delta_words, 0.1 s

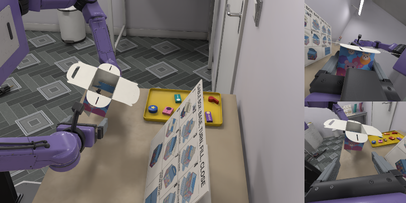R -187 659 795, 11 35 93, 99 0 -12, 94. L -160 656 985, 1 -32 -95, -93 -36 11, 83. Base. Camera 837, 0 59 81, 100 0 0

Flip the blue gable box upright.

R right 0 L left 1 up 1 tipnear 1 tipright 11 close 1 B500500500
